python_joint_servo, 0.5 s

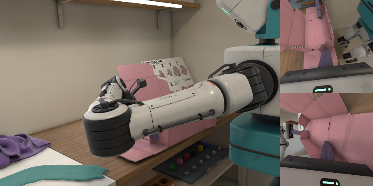R joints 52 74 -68 118 123 -47 24, 382 -132 16, 6 82 -57, -3 -57 -82, 0. L joints 69 68 -70 117 114 -68 -52, 382 151 47, -5 -64 -77, -100 7 0, 0. Torso joints 303. Base. Camera -168 806 380, 67 -72 -20, -74 -67 -4
right.servo_j([0.915, 1.283, -1.187, 2.056, 2.151, -0.821, 0.419])
right.gripper.move(0.000)
left.servo_j([1.205, 1.186, -1.216, 2.039, 1.985, -1.184, -0.905])
left.gripper.move(0.000)
torso.move(0.303)
base.move(0.000, 0.000, 0.000)

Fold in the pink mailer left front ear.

right.servo_j([0.915, 1.270, -1.202, 2.048, 2.119, -0.826, 0.437])
left.servo_j([1.228, 1.071, -1.218, 2.020, 1.952, -1.202, -0.848])
